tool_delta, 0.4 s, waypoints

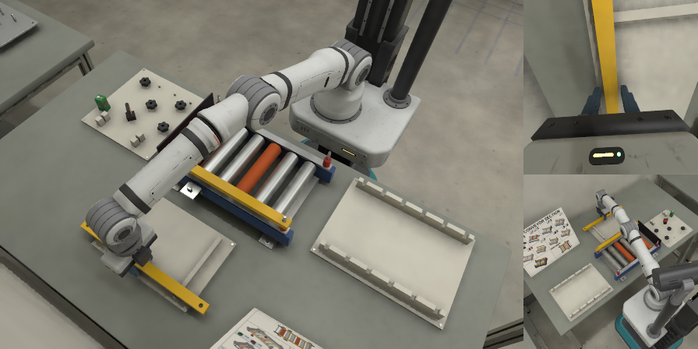R -262 867 312, 0 100 0, 55 0 84, 36. Base. Camera 1722, 2 84 55, 100 -2 0

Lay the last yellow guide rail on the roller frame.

R500500500500500500477 B500500500
